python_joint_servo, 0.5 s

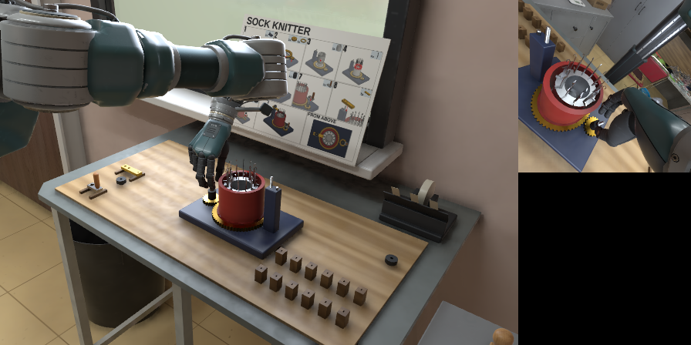R joints 79 21 -107 62 -66 96 37, 505 -104 93, -1 2 -100, -100 -3 1, 24, tips 15 27 124, 24 66 125, 7 66 125, -10 41 64, -22 39 58. Torso joints 814. Base. Camera -298 -619 636, 79 39 -48, 46 -89 4
arm.servo_j([1.374, 0.375, -1.861, 1.090, -1.152, 1.669, 0.640])
arm.gripper.move(0.024)
arm.move_thumb(0.015, 0.027, 0.124)
arm.move_index(0.024, 0.066, 0.125)
arm.move_middle(0.007, 0.066, 0.125)
arm.move_ring(-0.010, 0.041, 0.064)
arm.move_little(-0.022, 0.039, 0.058)
torso.move(0.814)
base.move(0.000, 0.000, 0.000)

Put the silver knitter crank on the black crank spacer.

arm.servo_j([1.466, 0.263, -1.878, 1.226, -1.242, 1.799, 0.473])
arm.gripper.move(0.023)
arm.move_thumb(0.015, 0.028, 0.124)
arm.move_middle(0.007, 0.067, 0.125)
arm.move_ring(-0.010, 0.040, 0.065)
arm.move_little(-0.021, 0.039, 0.060)
